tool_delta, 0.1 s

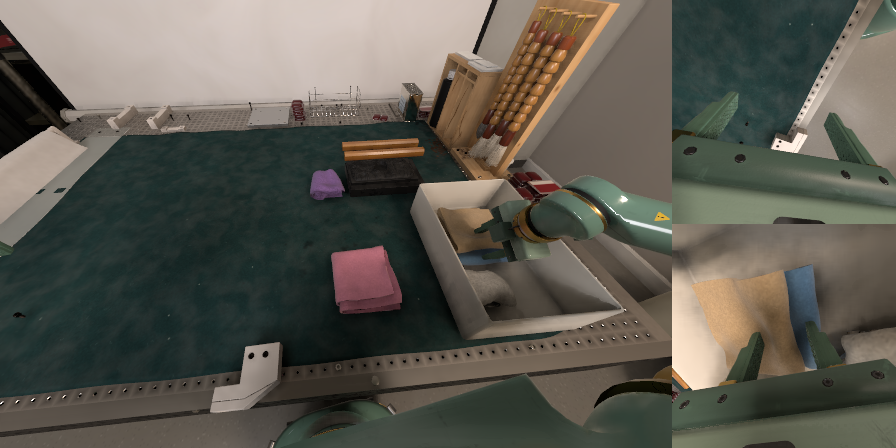R 348 427 303, -4 93 36, 9 37 -93, 52. L -447 256 114, -1 100 5, 24 5 -97, 106. Base. Camera 1288, 0 76 65, 100 0 0

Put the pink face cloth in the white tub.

R500496483496499500500 L500500500 B500500500
